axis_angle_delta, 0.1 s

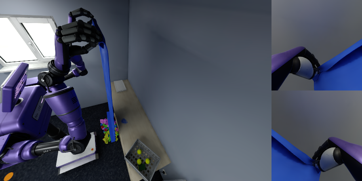R 784 -231 2292, 99 0 12, -12 0 99, 3, tips 27 73 217, 38 101 222, 7 103 220, -22 92 213, -48 95 191. L 785 251 2293, 99 0 12, 12 0 -99, 1, tips 27 -85 214, 37 -114 220, 7 -110 221, -22 -106 213, -48 -109 191. Camera 765 -797 2450, 31 64 -70, 93 -37 8

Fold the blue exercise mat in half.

right position: 4.6 -0.1 -1.8; rotation: -0.38 0.89 -0.26 0.3; gripper: 0.0; thumb: 0.2 2.6 -1.0; index: -0.3 -2.4 -0.9; middle: 0.0 -0.9 -0.4
left position: 4.6 0.0 -1.8; rotation: -0.52 0.82 -0.24 0.6; gripper: 0.0; thumb: 0.3 -1.7 -0.7; index: -0.1 1.4 -0.4; middle: 0.0 1.0 -0.4
